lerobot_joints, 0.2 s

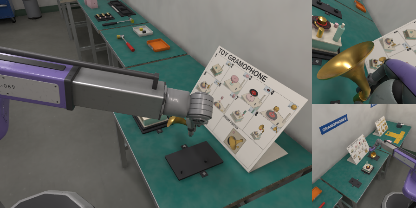R joints 28 80 205 38 -77 -87, 699 -218 92, -2 2 -100, 62 78 0, 10, tips 15 35 122, 24 61 123, 6 58 122, -8 29 64, -17 31 57. Torso joints 712. Base. Camera 334 -717 692, 33 71 -62, 91 -42 -1
{"j1.pos": 28.2, "j2.pos": 79.9, "j3.pos": 204.6, "j4.pos": 37.9, "j5.pos": -76.8, "j6.pos": -87.0, "grip.pos": 11, "thumb_x.pos": 15.3, "thumb_y.pos": 34.7, "thumb_z.pos": 121.8, "index_x.pos": 23.6, "index_y.pos": 61.1, "index_z.pos": 122.6, "middle_x.pos": 6.2, "middle_y.pos": 58.2, "middle_z.pos": 122.1, "ring_x.pos": -7.7, "ring_y.pos": 28.8, "ring_z.pos": 64.4, "little_x.pos": -17.1, "little_y.pos": 30.5, "little_z.pos": 56.7, "t1.pos": 712.0, "forward.pos": 0.0, "left.pos": 0.0, "turn_left.pos": 0.0}

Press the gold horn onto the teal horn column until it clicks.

{"j1.pos": 24.4, "j2.pos": 81.4, "j3.pos": 174.5, "j4.pos": 38.0, "j5.pos": -77.1, "j6.pos": -83.3, "grip.pos": 0, "thumb_x.pos": 16.1, "thumb_y.pos": 43.1, "thumb_z.pos": 119.3, "index_x.pos": 22.9, "index_y.pos": 56.8, "index_z.pos": 121.7, "middle_x.pos": 6.0, "middle_y.pos": 53.9, "middle_z.pos": 120.4, "ring_x.pos": -8.0, "ring_y.pos": 29.1, "ring_z.pos": 63.4, "little_x.pos": -16.6, "little_y.pos": 30.5, "little_z.pos": 57.2, "t1.pos": 712.0, "forward.pos": -0.1, "left.pos": 0.0, "turn_left.pos": 0.0}
